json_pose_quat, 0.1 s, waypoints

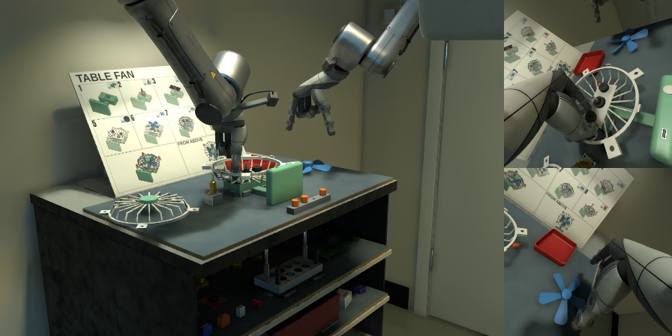R 664 -261 113, 0 0 -100, 99 13 0, 74, tips 9 -10 133, 17 112 134, 6 47 80, -11 43 71. L 621 5 63, 0 0 -100, -81 58 0, 14, tips 15 -29 134, 17 -72 135, 7 -47 79, -11 -43 71. Camera -245 675 346, 75 -62 -25, -64 -77 -2
{"right": {"position": [0.664, -0.261, 0.113], "rotation": [0.001, -0.660, -0.751, -0.001], "gripper": 0.074, "thumb": [0.009, -0.010, 0.133], "index": [0.017, 0.112, 0.134], "middle": [0.006, 0.047, 0.080], "ring": [-0.011, 0.043, 0.071]}, "left": {"position": [0.621, 0.005, 0.063], "rotation": [0.001, -0.458, 0.889, 0.001], "gripper": 0.014, "thumb": [0.015, -0.029, 0.134], "index": [0.017, -0.072, 0.135], "middle": [0.007, -0.047, 0.079], "ring": [-0.011, -0.043, 0.071]}}

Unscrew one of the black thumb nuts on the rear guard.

{"right": {"position": [0.663, -0.261, 0.113], "rotation": [0.002, -0.658, -0.753, 0.001], "gripper": 0.073, "ring": [-0.011, 0.044, 0.071]}, "left": {"position": [0.622, 0.005, 0.063], "rotation": [0.000, -0.461, 0.888, 0.001], "gripper": 0.008, "thumb": [0.016, -0.034, 0.134], "index": [0.017, -0.069, 0.135], "middle": [0.007, -0.047, 0.080]}}
